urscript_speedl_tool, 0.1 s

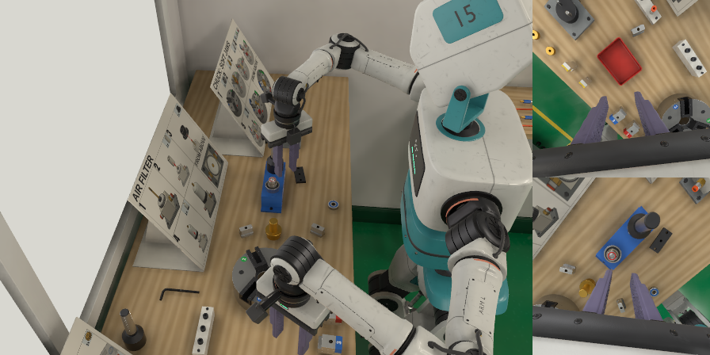R 44 963 1014, -1 100 0, 87 0 50, 35. L 38 918 483, 0 100 0, -78 0 62, 50. Base. Camera 1105, -1 70 71, 100 1 0

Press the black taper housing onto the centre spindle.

speedl(in_tool([-0.101, 0.070, -0.001, -0.01, 0.00, -0.65]), a=5) # right
rq_move(186) # right
speedl(in_tool([0.000, 0.000, 0.000, 0.00, 0.00, 0.00]), a=5) # left
rq_move(155) # left
set_base([0.000, 0.000, 0.00])
